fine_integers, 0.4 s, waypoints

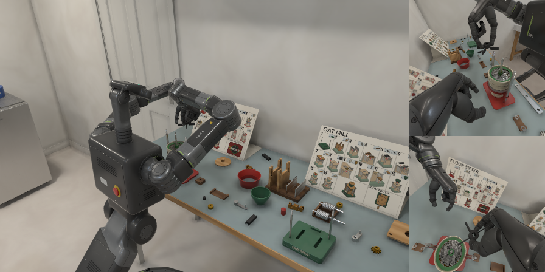R 423 89 302, -11 27 -96, 99 -9 -13, 11, tips 16 28 124, 16 63 125, 7 45 62, -10 43 56, -22 42 50. L 500 235 227, -48 -3 -88, -5 100 -1, 23, tips 15 -20 125, 15 -73 126, 7 -44 74, -10 -40 66, -21 -39 60. Base. Camera -559 -1059 991, 61 64 -46, 70 -71 -6
42313,8879,30176,-21323,-19085,-1498,1109,1564,2799,12409,1584,6338,12518,658,4478,6221,-1020,4276,5553,-2175,4185,5048,50031,23550,22697,689,-26420,281,2349,1490,-2013,12458,1515,-7346,12559,659,-4377,7398,-959,-4026,6588,-2140,-3921,5984,0,0,0

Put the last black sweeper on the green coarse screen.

37896,12882,28949,-21300,-19088,-1488,0,1709,3757,12187,1726,5299,12221,655,4433,6295,-1035,4303,5517,-2130,4184,5050,50010,23553,22712,695,-26426,268,2326,1511,-2039,12455,1509,-7283,12558,657,-4367,7355,-962,-4041,6552,-2131,-3926,5982,-24,0,0
